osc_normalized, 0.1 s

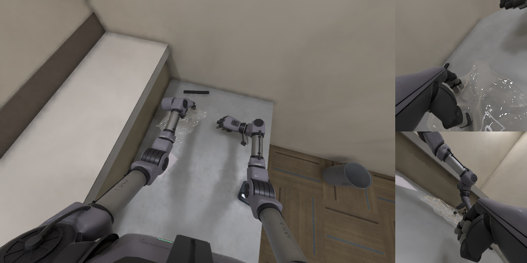R 559 -46 54, 12 58 -81, 17 79 59, 0, tips 21 44 80, 20 47 125, 5 44 74, -11 40 66, -27 38 60. L 649 165 15, 2 -1 -100, -83 55 -2, 56, tips 14 -14 124, 24 -86 126, 5 -83 125, -11 -40 64, -27 -38 58. Base. Camera 215 12 810, 35 8 -93, 21 -98 0

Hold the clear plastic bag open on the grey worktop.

[0.000, 0.000, 0.000, 0.000, 0.000, 0.000, 1.00, 0.000, 0.000, 0.000, 0.000, 0.000, 0.000, 0.000, 0.000, 0.000, 0.000, 0.000, 0.000, 0.000, 0.000, 0.000, -0.023, -0.038, 0.000, -0.003, -0.002, -0.097, -0.16, 0.000, 0.000, 0.000, 0.000, 0.000, 0.000, 0.000, 0.000, 0.000, 0.000, 0.000, 0.009, 0.000, 0.000, 0.000, 0.000, 0.000, 0.000]
